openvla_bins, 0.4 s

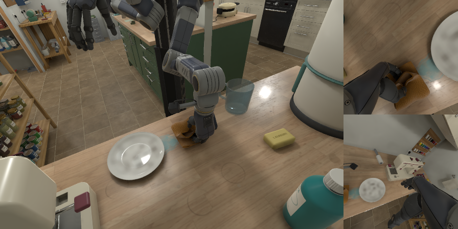R -195 -214 468, 10 75 65, -33 64 -69, 96, tips 15 -12 123, 21 106 124, 4 106 125, -13 107 122, -28 104 102. L 74 56 619, -25 15 96, -40 -92 4, 22, tips 16 -32 122, 23 -71 125, 6 -68 123, -10 -40 64, -21 -40 57. Camera 487, -10 -75 -65

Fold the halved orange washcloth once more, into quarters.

128 128 128 128 128 128 255 128 128 128 128 128 128 128 128 128 128 128 128 128 128 128 128 128 128 128 128 128 51 128 133 129 128 128 128 128 128 128 128 128 125 128 128 126
